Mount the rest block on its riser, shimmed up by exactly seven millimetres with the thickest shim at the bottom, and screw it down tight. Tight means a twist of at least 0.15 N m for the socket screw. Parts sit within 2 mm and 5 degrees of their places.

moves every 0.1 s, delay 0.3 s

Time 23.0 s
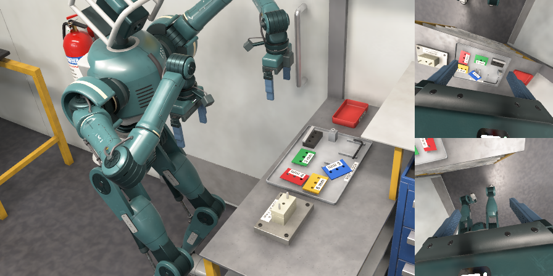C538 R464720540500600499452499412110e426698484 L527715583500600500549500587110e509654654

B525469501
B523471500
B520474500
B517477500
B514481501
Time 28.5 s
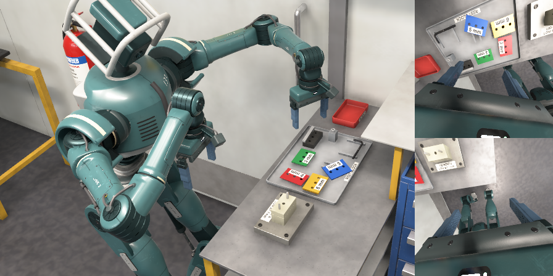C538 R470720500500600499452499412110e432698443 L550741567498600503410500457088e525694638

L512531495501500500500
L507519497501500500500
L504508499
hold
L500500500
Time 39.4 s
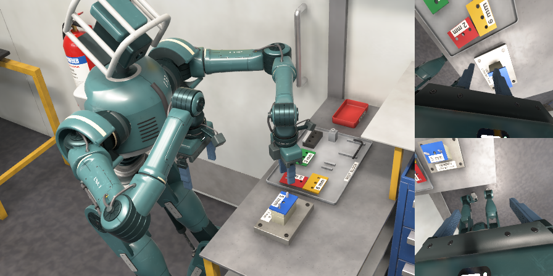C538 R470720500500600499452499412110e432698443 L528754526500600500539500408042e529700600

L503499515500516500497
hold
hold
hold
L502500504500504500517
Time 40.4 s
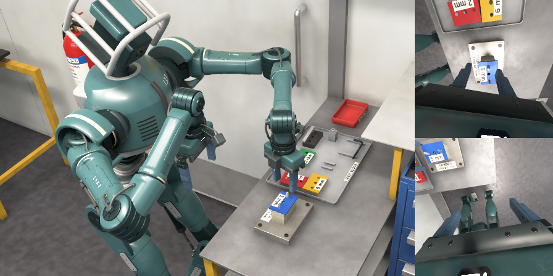C538 R470720500500600499452499412110e432698443 L526753520500600499561500421054e528700594

L513516539501542500500
L513520538501542500500
L512521533500537500500
L510519526500530500500
L506514517500520500500
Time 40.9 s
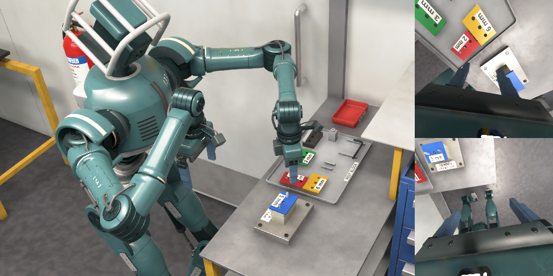C538 R470720500500600499452499412110e432698443 L533758536500600500500500400062e530702611

L504509510500512500500
L502504504500506500500
hold
hold
hold
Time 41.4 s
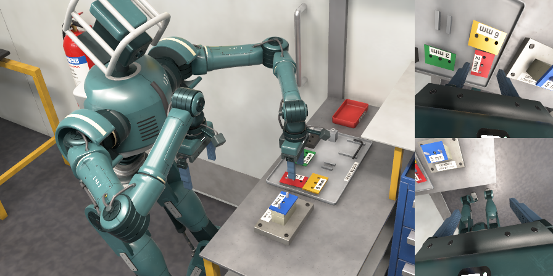C538 R470720500500600499452499412110e432698443 L537767547500600500453500412062e529706622

L500500500
L500502500500500500496
L501506500
L502512499
L503516499
L502517499
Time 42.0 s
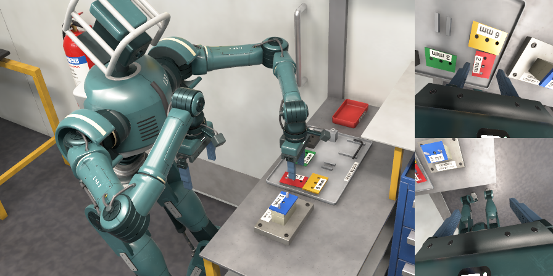C538 R470720500500600499452499412110e432698443 L537768547500600500452500412058e529706623

L501515500
L500512500
L500509500
L500505500
L500502500
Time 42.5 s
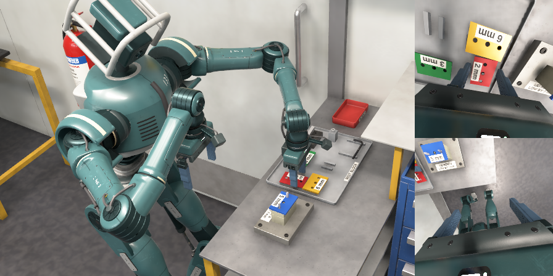C538 R470720500500600499452499412110e432698443 L538775547500600500452500412058e529710621

hold
L500500500500499500487
hold
hold
hold
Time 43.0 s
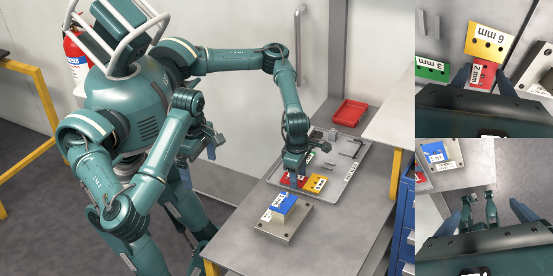C538 R470720500500600499452499412110e432698443 L538778547500600500452500412058e529711621

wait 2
L500493500e501493500
L500485499500499500500
R500500500 L498476492500491500500
L494469483501480500500
L491464472501468500500
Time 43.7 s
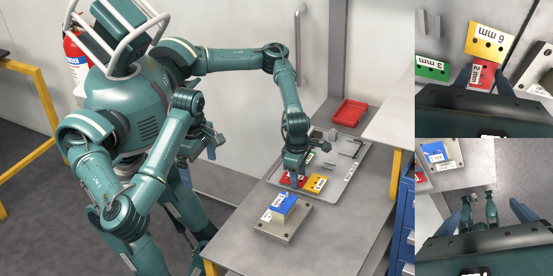C538 R470720500500600499452499412110e432698443 L538778547500600500452500412051e529710621

L489464465500458500500
L488469462500454500500
L487476460500453500500
L487486460500453500500
L487494462500454500500
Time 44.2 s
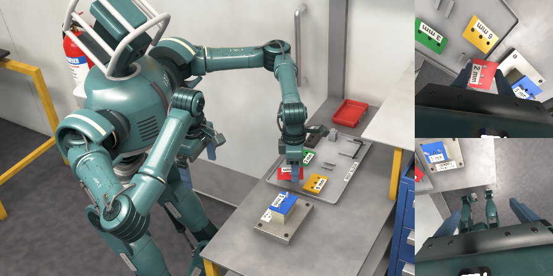C538 R470720500500600499452499412110e432698443 L535760537500600500496500400051e530703611

L489500469500461500500
L491503475499469499500
L495507485499481499500
L498510494500492500500
L500507499
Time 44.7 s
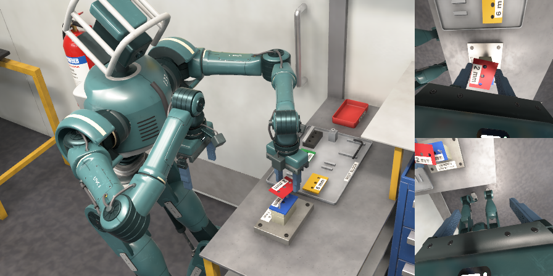C538 R470720500500600499452499412110e432698443 L527753518499600501572501430051e527701591

hold
hold
L500500500
L500501501
L499503503499500500500
L499505503
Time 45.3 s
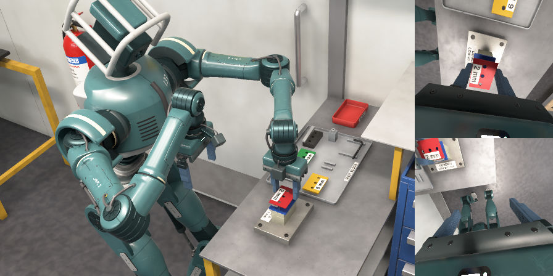C538 R470720500500600499452499412110e432698443 L525756514500600500583500444051e526703587

L500505501e500499500
L500505500
L499506500
L499507501
L499506500
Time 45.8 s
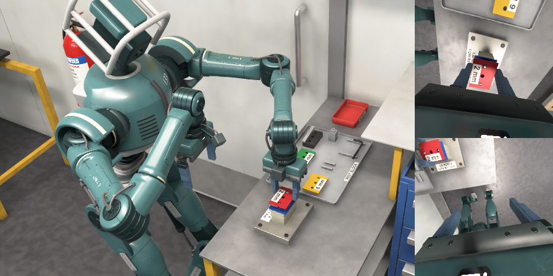C538 R470720500500600499452499412110e432698443 L525758515500600499583500444051e526703589

L499505500501500500515
L499503500501500500512
L500501501500500500500
hold
hold
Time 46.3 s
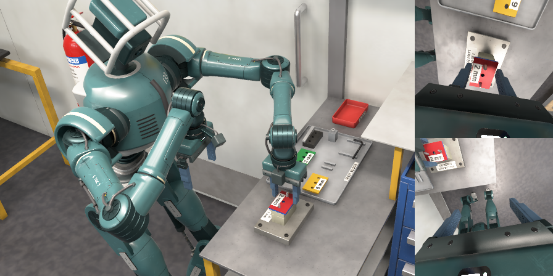C538 R470720500500600499452499412110e432698443 L525761515500600500583500444058e526704588

hold
L500493499
L500487501
L503483510
L507483522500500500493
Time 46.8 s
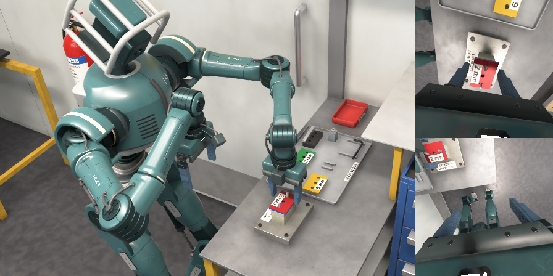C538 R470720500500600499452499412110e432698443 L525761515500600500583500444063e526704589

L514489540
L520496555
L523501562500499501500
L523503563
L522505562
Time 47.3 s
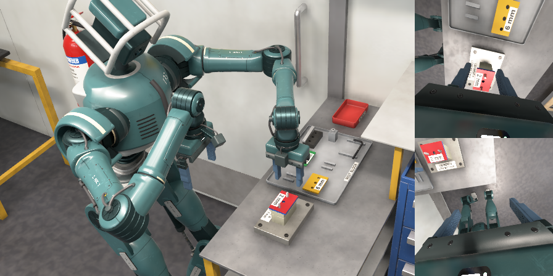C538 R470720500500600499452499412110e432698443 L530754528501600499583499444056e529701598

L520507562
L520510562501499500500
L520513562
L521516561
L521517560e478499539
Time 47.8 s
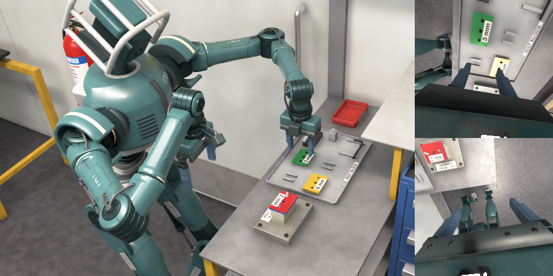C538 R470720500500600499452499412110e432698443 L541756558500600499583500445056e527702631

L518515554500499500500
L514513545
L510509530
L507505517
L503502508
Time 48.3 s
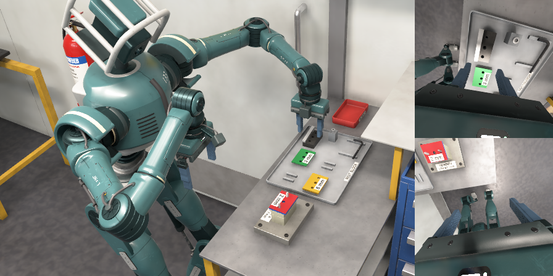C538 R470720500500600499452499412110e432697443 L554765593500600499584500446056e517702655

hold
hold
hold
L501505499e501507499
L501511499501500500492
L501517499
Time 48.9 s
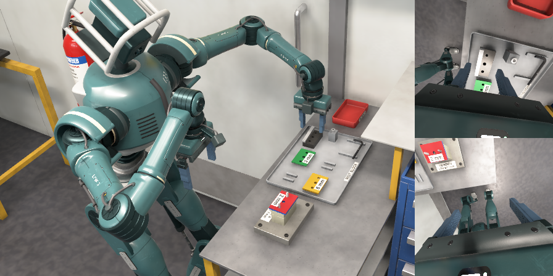C538 R470720500500600499452499412110e432697443 L556767600500600499584500446056e513703660

L501520499
L500519499
L500514499
L500508500
hold
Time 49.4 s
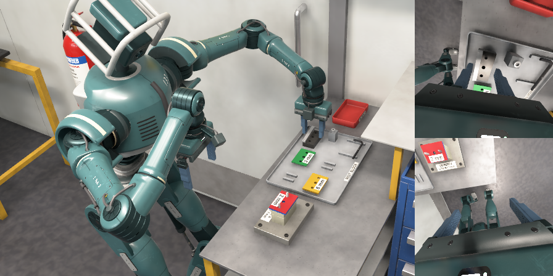C538 R470720500500600499452499412110e432698443 L557773599500600500584500446048e514706658

hold
L500499500500500499484
hold
hold
hold
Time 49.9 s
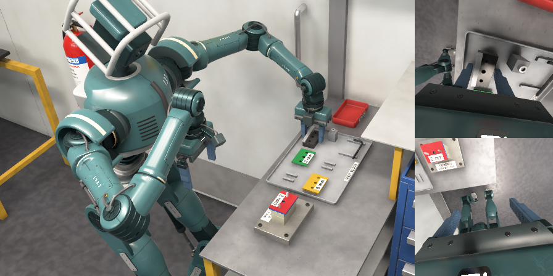C538 R470720500500600499452499412110e432698443 L557777599500600500584500446048e514707658

hold
hold
L501494500
L500487498500501500500
L498479491500508500500
L494475482500517500500
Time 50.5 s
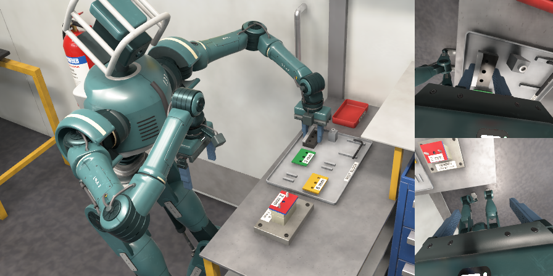C538 R470720500500600499452499412110e432698443 L557777599501600500584500446040e514707658

L491476469500530500500
L488478460500540500500
L485477455500545500500
L484476455500545501500e517493472
L484477455500546501500e517492468
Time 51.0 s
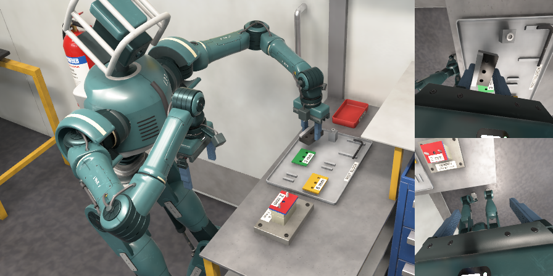C538 R470720500500600499452499412110e432698443 L554766589500600500561500421040e516705655

L484480456500546500500e515493468
L484484456499546500500e514495465
L484486456499546500500e513495463
L484489455500546500500e511495461
L485490454500546500500
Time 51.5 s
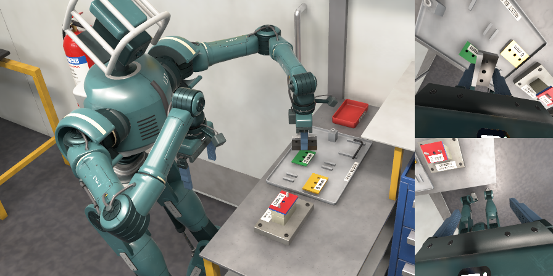C538 R470720500500600499452499412110e432698443 L546756566500600500488500401040e525702638

L484492456500546500500
L483494457499546500500
L484497456499546500500
L484499456500546500500
L484500457500546500500
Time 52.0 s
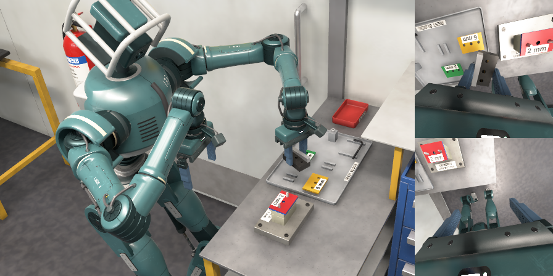C538 R470720500500600499452499412110e432698443 L535751538500600501411500454040e530700616

L484500459499544500500
L486501464499538500500
L490502471499530500500
L495505483500518500500
L498507494500507500500
